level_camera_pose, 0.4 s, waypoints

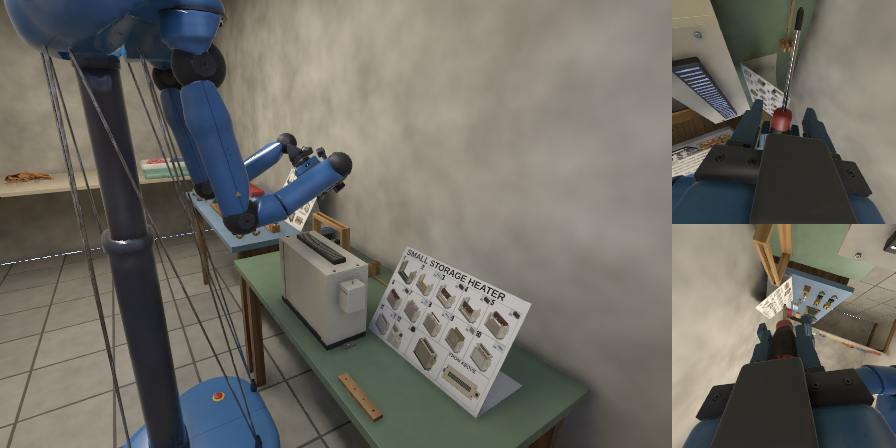R -29 281 1226, -18 50 85, -74 50 -45, 33. L -36 296 1256, 65 71 -28, 74 -51 43, 58. Base. Camera 708, 0 32 95, 100 0 0
R493570557482550585426550455033 L491574564565571472574449543058 B500500500

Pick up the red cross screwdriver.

R493570557482550585426550455000 L481565571
